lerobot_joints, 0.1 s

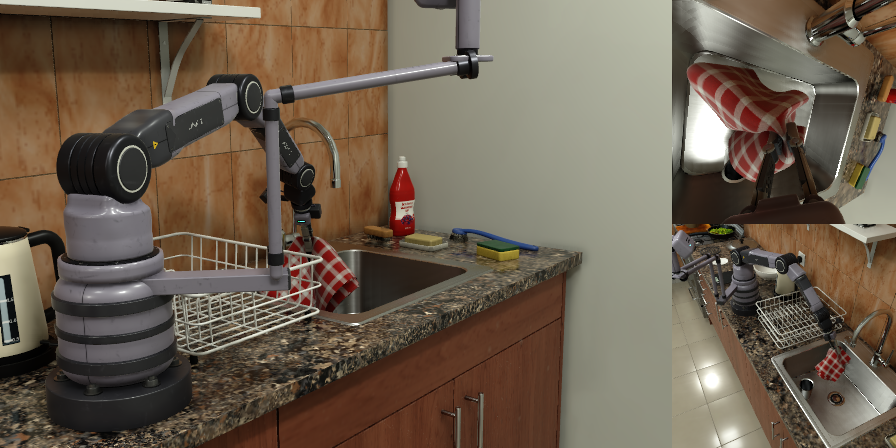R joints 29 72 59 21 19 58, 611 -309 1003, 51 -14 -85, 82 -21 53, 6. Camera -1107 -223 1381, 98 -8 -19, -9 -100 -2
{"j1.pos": 28.8, "j2.pos": 71.9, "j3.pos": 59.2, "j4.pos": 21.4, "j5.pos": 18.9, "j6.pos": 57.5, "grip.pos": 7}

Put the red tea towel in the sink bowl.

{"j1.pos": 28.6, "j2.pos": 78.4, "j3.pos": 54.1, "j4.pos": 19.6, "j5.pos": 19.5, "j6.pos": 59.4, "grip.pos": 7}
